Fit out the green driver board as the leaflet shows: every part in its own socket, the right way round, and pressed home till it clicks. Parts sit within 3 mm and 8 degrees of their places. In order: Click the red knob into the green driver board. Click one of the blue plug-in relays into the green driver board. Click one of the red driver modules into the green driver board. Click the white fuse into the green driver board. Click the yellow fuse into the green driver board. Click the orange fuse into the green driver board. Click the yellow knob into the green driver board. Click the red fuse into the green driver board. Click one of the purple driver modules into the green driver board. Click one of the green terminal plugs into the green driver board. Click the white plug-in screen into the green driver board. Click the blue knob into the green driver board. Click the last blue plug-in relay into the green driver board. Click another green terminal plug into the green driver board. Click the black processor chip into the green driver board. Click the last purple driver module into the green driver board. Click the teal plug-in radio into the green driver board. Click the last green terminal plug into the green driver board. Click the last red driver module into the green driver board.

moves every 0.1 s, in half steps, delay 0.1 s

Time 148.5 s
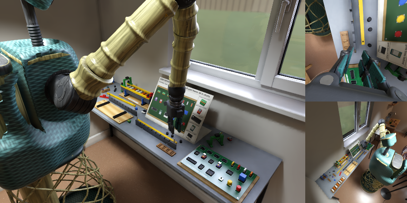C528 R527662479500600499592500539027e521496428

R420500576502470501500
R421500574502472501500e481498580
R421500574502476501500
R421498574502480501500
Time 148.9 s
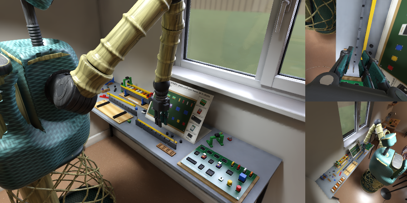C528 R509662495500600499581500559027e516494449

R420500576502482501500
R420500576502486501500e468504575
R421500574502490501500
R424500574502492501500
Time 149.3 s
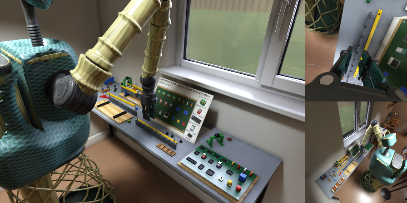C528 R492662512501600499571500570027e507493469

R422500577502494501500
R419506577e459514574
R421514574502498501500
R429530570502498501500
